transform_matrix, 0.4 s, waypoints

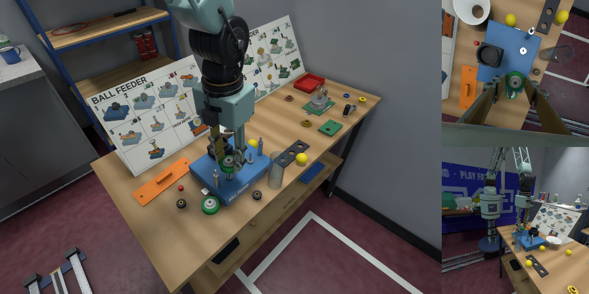R 811 67 133, 0 0 -100, 16 -99 0, 53. Base. Camera 525 -275 626, 44 57 -70, 74 -67 -8
matrix: 0.987 0.160 -0.002 0.811 0.160 -0.987 -0.001 0.067 -0.002 0.001 -1.000 0.133; gripper: 0.053
base: 0.000 0.000 0.000

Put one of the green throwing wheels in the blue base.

matrix: 0.987 0.160 -0.001 0.809 0.160 -0.987 -0.001 0.067 -0.002 0.001 -1.000 0.116; gripper: 0.043
